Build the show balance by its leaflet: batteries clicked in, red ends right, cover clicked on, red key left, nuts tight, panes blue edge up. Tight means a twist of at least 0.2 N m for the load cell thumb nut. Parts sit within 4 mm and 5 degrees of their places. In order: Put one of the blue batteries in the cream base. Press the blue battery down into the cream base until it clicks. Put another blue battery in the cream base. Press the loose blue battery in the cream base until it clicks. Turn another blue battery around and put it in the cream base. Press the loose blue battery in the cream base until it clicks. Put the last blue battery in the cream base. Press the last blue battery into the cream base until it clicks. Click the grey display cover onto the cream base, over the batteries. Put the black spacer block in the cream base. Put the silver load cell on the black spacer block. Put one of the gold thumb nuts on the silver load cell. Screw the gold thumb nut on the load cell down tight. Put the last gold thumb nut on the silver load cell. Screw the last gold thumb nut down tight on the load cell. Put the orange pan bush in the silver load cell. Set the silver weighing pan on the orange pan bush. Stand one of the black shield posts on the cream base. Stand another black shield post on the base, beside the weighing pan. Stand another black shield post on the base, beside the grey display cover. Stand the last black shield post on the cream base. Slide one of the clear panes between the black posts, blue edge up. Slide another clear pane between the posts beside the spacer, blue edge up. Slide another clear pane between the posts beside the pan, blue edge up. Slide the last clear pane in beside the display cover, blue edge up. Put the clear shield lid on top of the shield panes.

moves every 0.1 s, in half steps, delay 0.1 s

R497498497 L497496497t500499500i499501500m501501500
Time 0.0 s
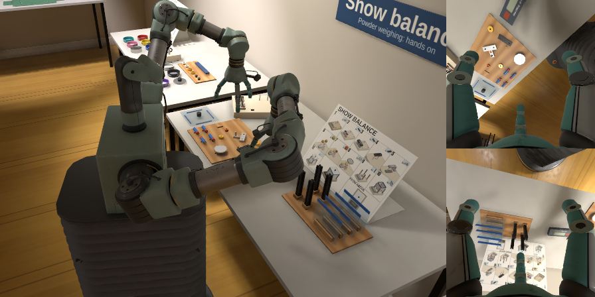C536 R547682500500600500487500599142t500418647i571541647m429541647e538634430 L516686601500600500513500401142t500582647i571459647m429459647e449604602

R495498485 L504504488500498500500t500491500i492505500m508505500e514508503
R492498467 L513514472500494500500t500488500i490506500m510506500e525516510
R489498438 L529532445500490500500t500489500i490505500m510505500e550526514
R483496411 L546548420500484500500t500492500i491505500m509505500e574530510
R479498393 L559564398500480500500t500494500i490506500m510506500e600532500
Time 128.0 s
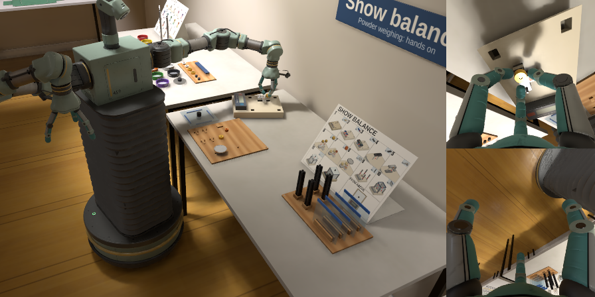C536 R375682528500600500576500565142t500418647i571541647m429541647e309645523 L565738721496600492542495409030t500523647i520488647m480489646e498669734

L497496499506358511500
L496496499506358511500
L497496499506358511500
L498496501506356511500
Re502498499 L498496501506356511500e501508497
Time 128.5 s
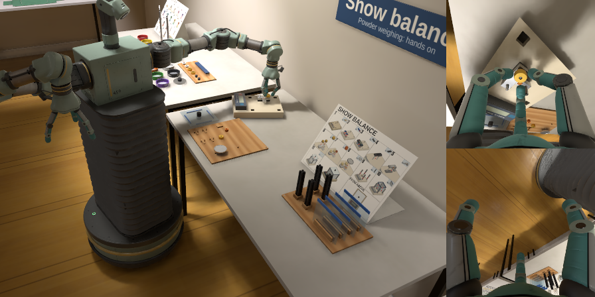C536 R375682528500600500576500565142t500418647i571541647m429541647e309645523 L565738721496600492600503492030t500523647i520488647m480489646e498669734

L498496501506356511500
L497496499506356511500
L496498499506356511500
L496498499506356511500
L498496501506358511500
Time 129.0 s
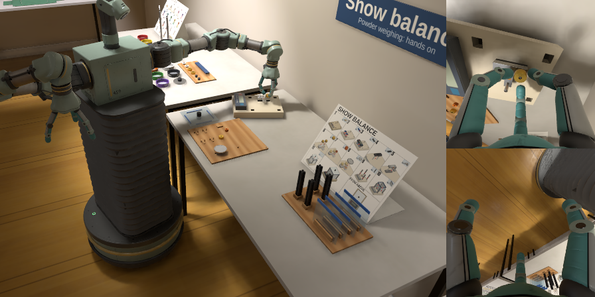C536 R375682528500600500576500565142t500418647i571541647m429541647e309645523 L565738721496600492554508584030t500523647i520488647m480489646e498670734

L498496501504358511500
L498496501504356511500
L498496501506356511500
L498498501506356511500
Re502498499 L497502499506358511500e501508497
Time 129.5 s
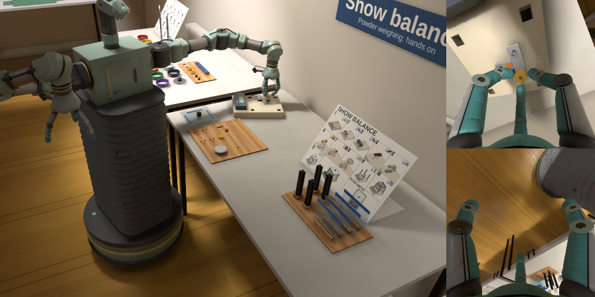C536 R375682528500600500576500565142t500418647i571541647m429541647e309645523 L565738721496600492453505588030t500523647i520488647m480489646e498670734

L497506499506368511500
L497506499505386509500
L498506501502418506500t500494500i495503500m504502500
L496502501501454504500
Lt500494500m504502500
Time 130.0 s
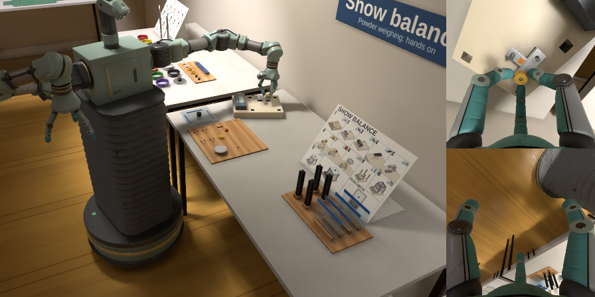C536 R375682528500600500576500565142t500418647i571541647m429541647e308645523 L565740721496600492403498524025t500520647i518490647m482490646e498671733

Lt500498499i499501499m501500500
Lt500496498i494504497m504502498
Lt500495497i493505496m505503497
L498498501499516498500t500497498i495503497m503502498
L498496501498546494500t500497499i495503498
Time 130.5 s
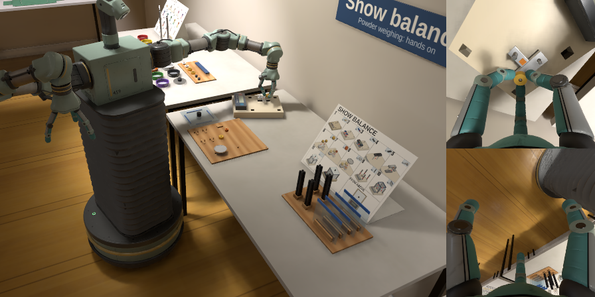C536 R375682528500600500576500565142t500418647i571541647m429541647e308645523 L565740721495600492402497521021t500518646i516491646m484491646e498671733

L498496501497580492500t500496499i494503498m503501499
L498496501495610491500t500495498m504501498
L498496501494628489500i494505497
L498496501494636489500
L498496501494640489500i493506496m506502498
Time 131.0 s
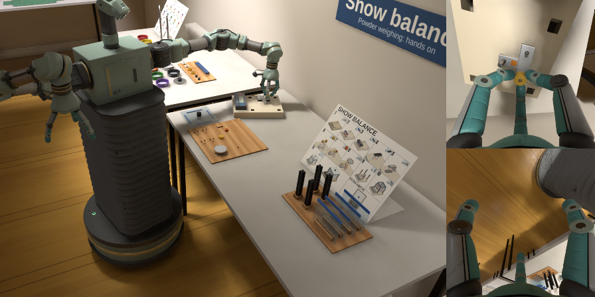C536 R375682528500600500576500565142t500418647i571541647m429541647e308645523 L565740721496600492445504583021t500517646i516490647m484491646e498670733

L498496501494640489500t500495498i492506496
L498496501493640487500i492507495m508503497
L498496501493640487500t500495498e499504498
L498496501493640487500
L497496499494640489500
